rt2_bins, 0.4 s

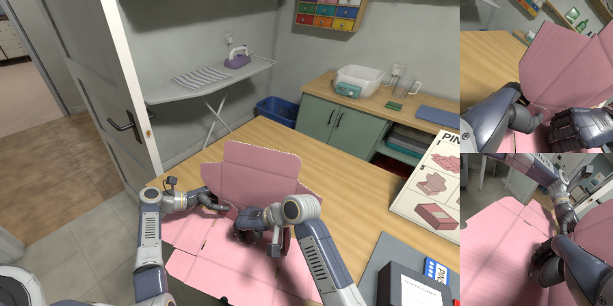R 446 50 868, 0 0 -100, 21 98 0, 16, tips 15 31 125, 21 62 125, 4 62 125, -13 63 122, -28 64 109. L 519 130 908, -16 -94 -30, -99 13 11, 7, tips 16 -38 122, 21 -60 124, 4 -60 124, -13 -59 122, -28 -60 109. Base. Head 14 40. Camera 114 21 1489, 74 18 -65, 24 -97 0

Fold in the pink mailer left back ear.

0 128 128 128 128 128 128 203 128 129 128 128 128 128 128 128 128 128 128 128 128 128 128 131 159 130 128 128 130 232 128 130 128 128 126 128 128 127 128 128 126 129 129 126 128 128 128 128 128 128
